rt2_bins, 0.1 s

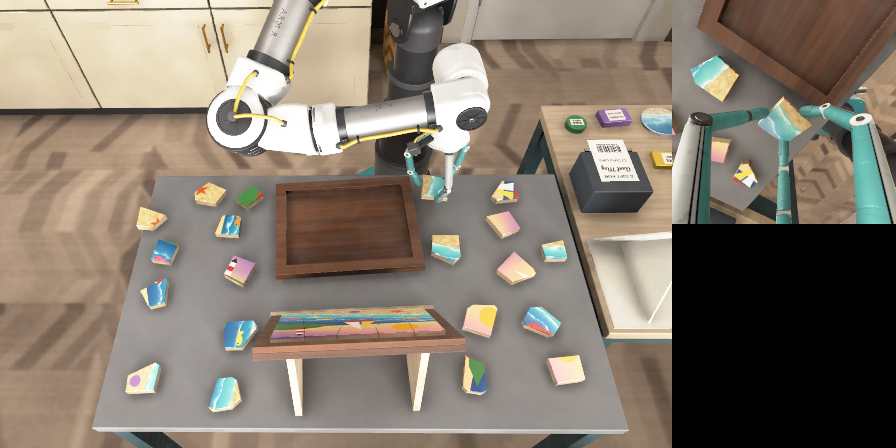R 299 -169 879, 0 0 -100, -90 44 0, 48, tips 0 -30 199, 26 15 199, -27 15 199. Base. Camera 767 -687 1734, -48 29 -83, 53 85 -2

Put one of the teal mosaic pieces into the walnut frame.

0 123 118 128 127 128 114 206 128 128 128 128 128 128 128 128 128 128 128 128
